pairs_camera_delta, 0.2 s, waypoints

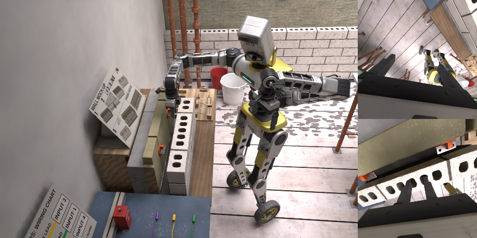R -28 -32 1762, 8 75 66, 24 -66 71, 30. L 357 0 1332, 8 74 66, -45 -57 69, 110. Base. Camera 1470, -8 -74 -66

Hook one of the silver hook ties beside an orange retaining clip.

R: position x=+18 y=-30 z=+36 rotation rx=+0.3 ry=+1.6 rz=+0.6 | L: position x=+0 y=+0 z=+0 | base forward=+0 left=+0 turn_left=+0.0
